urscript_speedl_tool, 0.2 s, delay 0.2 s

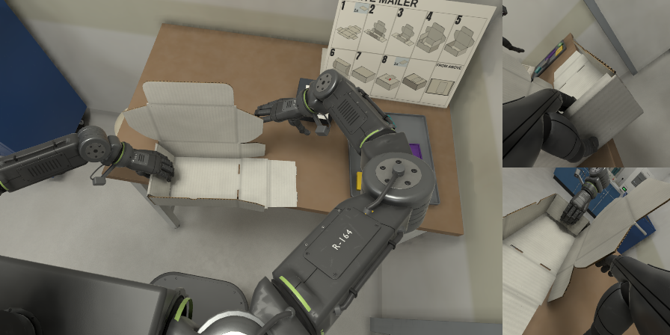R 85 713 436, 0 100 0, -98 0 19, 81, tips 13 -31 89, 18 110 90, 3 110 91, -11 111 87, -25 104 72. L -256 819 343, 6 100 0, -100 6 2, 28, tips 13 -31 103, 18 -72 105, 4 -72 105, -11 -71 102, -23 -72 91. Base. Camera 1652, 1 91 42, 100 -1 0

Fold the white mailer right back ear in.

speedl(in_tool([0.043, -0.006, 0.002, 0.00, 0.00, 0.00]), a=5) # right
rq_move(0) # right
set_thumb([0.000, 0.000, 0.000]) # right
set_index([0.000, 0.000, 0.000]) # right
set_middle([0.000, 0.000, 0.000]) # right
set_ring([0.000, 0.000, 0.000]) # right
set_little([0.000, 0.000, 0.000]) # right
speedl(in_tool([0.003, 0.001, -0.001, 0.00, 0.00, 0.00]), a=5) # left
rq_move(208) # left
set_thumb([0.001, 0.011, 0.007]) # left
set_index([0.000, -0.009, 0.000]) # left
set_middle([0.000, -0.006, 0.006]) # left
set_ring([0.000, -0.006, 0.000]) # left
set_little([0.000, 0.000, 0.000]) # left
set_base([0.000, 0.000, 0.00])
